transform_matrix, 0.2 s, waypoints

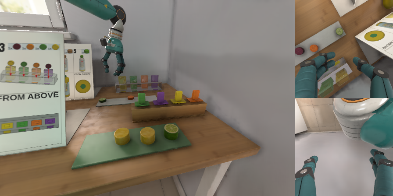R 132 -310 430, 20 -9 -97, 44 90 1, 126, tips 0 -75 146, 12 74 147, -12 74 147. L 333 583 134, -22 7 -97, -46 87 17, 43, tips 0 31 146, 12 -29 147, -12 -30 146. Base. Head 52 24. Camera 157 72 212, 57 72 -41, 78 -62 0
right matrix: -0.874 0.441 0.205 0.132 0.431 0.897 -0.092 -0.310 -0.224 0.008 -0.974 0.430; gripper: 0.126; thumb: 0.000 -0.075 0.146; index: 0.012 0.074 0.147; middle: -0.012 0.074 0.147
left matrix: -0.857 -0.464 -0.224 0.333 -0.489 0.869 0.072 0.583 0.161 0.171 -0.972 0.134; gripper: 0.043; thumb: 0.000 0.031 0.146; index: 0.012 -0.029 0.147; middle: -0.012 -0.030 0.146
base: 0.000 0.000 0.000
head: 0.900 0.418

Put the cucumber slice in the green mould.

right matrix: -0.874 0.441 0.205 0.132 0.432 0.897 -0.092 -0.310 -0.224 0.008 -0.974 0.431
left matrix: -0.786 -0.275 -0.554 0.290 -0.220 0.961 -0.165 0.563 0.578 -0.007 -0.816 0.109; gripper: 0.044; thumb: 0.000 0.030 0.146; index: 0.012 -0.030 0.147
